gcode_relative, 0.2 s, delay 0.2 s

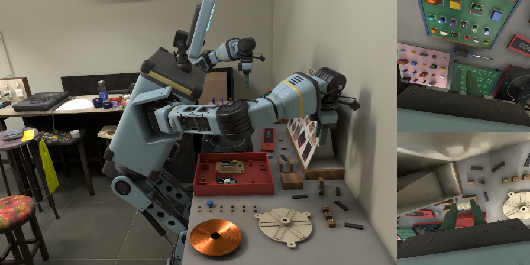R 613 -322 194, -1 19 -98, 0 -98 -19, 31. L 408 379 197, -1 0 -100, -2 -100 0, 12. Base. Camera 317 -1349 673, -10 91 -39, 99 8 -7

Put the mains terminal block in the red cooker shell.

T1 G91 G1 X-43.5 Y12.6 Z1.7 A0.0 B0.0 C0.0 S0.0
